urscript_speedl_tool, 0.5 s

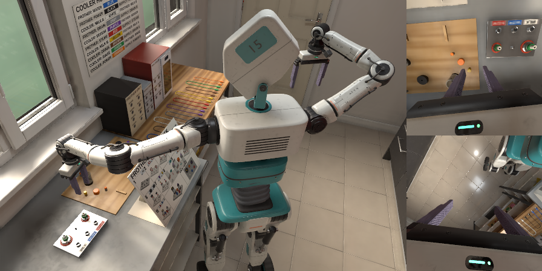R 518 739 1267, 0 100 0, -98 0 -19, 128. L -508 1048 861, 0 100 0, -28 0 -96, 53. Base. Camera 1156, 2 65 76, 100 -3 0

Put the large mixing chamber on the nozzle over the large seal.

speedl(in_tool([0.000, 0.000, 0.000, 0.00, 0.00, 0.00]), a=5) # right
rq_move(0) # right
speedl(in_tool([-0.084, -0.156, -0.007, -0.01, 0.00, -0.68]), a=5) # left
rq_move(142) # left
set_base([0.000, 0.000, 0.000])
